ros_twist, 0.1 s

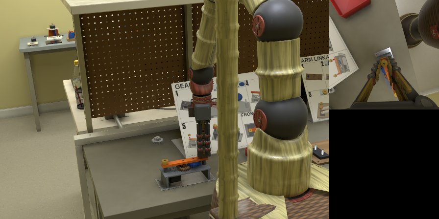R 453 -14 106, -1 0 -100, -90 45 1, 20. Base. Camera -763 663 783, 86 -38 -35, -42 -91 -5

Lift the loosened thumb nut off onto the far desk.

twist: {linear: {x: -0.005, y: -0.002, z: 0.004}, angular: {x: 0.04, y: -0.04, z: 2.28}}
gripper: {position: 0.010}
cmd_vel: {linear: {x: 0.000, y: 0.000}, angular: {z: 0.00}}
